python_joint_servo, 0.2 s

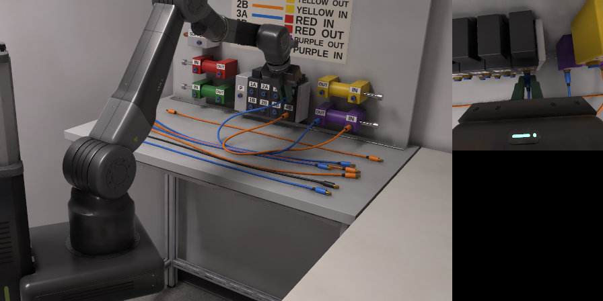R joints -31 45 57 2 49 -3, 709 323 116, 41 27 -87, 55 -83 0, 12. Torso joints 366. Base. Camera -150 -1106 565, 39 85 -36, 91 -41 4
arm.servo_j([-0.545, 0.786, 0.987, 0.031, 0.855, -0.056])
arm.gripper.move(0.012)
torso.move(0.366)
base.move(0.000, 0.000, 0.000)

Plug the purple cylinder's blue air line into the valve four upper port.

arm.servo_j([-0.545, 0.783, 0.994, 0.032, 0.842, -0.057])
arm.gripper.move(0.027)
